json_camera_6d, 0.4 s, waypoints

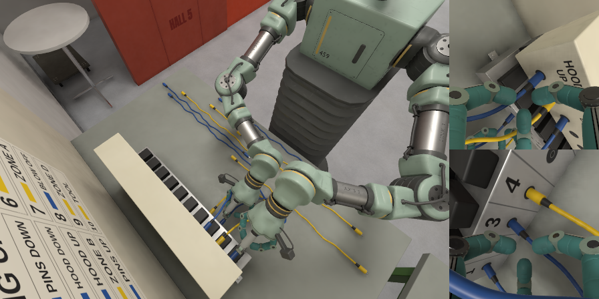R 19 221 748, -45 78 44, 55 -15 82, 22, tips 0 -19 133, 16 9 132, -16 10 133. L 55 253 578, -43 77 47, -57 18 -80, 21, tips 0 18 132, 16 -10 133, -16 -10 133. Base. Camera 839, -3 -48 -88
{"right": {"position": [0.019, 0.221, 0.748], "rotation": [-0.705, -0.613, 0.357, 0.549, -0.152, 0.822], "gripper": 0.022, "thumb": [0.000, -0.019, 0.133], "index": [0.016, 0.009, 0.132], "middle": [-0.016, 0.010, 0.133]}, "left": {"position": [0.055, 0.253, 0.578], "rotation": [0.701, 0.616, -0.359, -0.568, 0.178, -0.804], "gripper": 0.021, "thumb": [0.000, 0.018, 0.132], "index": [0.016, -0.010, 0.133], "middle": [-0.016, -0.010, 0.133]}, "base": [0.000, 0.000, 0.000]}

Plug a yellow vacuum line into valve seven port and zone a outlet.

{"right": {"position": [0.107, 0.148, 0.731], "rotation": [-0.700, -0.619, 0.356, 0.364, 0.119, 0.924], "gripper": 0.022, "thumb": [0.000, -0.019, 0.133], "index": [0.016, 0.009, 0.132], "middle": [-0.017, 0.010, 0.133]}, "left": {"position": [0.153, 0.206, 0.570], "rotation": [0.701, 0.616, -0.358, -0.568, 0.179, -0.803], "gripper": 0.022, "thumb": [0.000, 0.018, 0.133], "index": [0.016, -0.010, 0.133], "middle": [-0.016, -0.009, 0.133]}, "base": [0.000, 0.000, 0.000]}
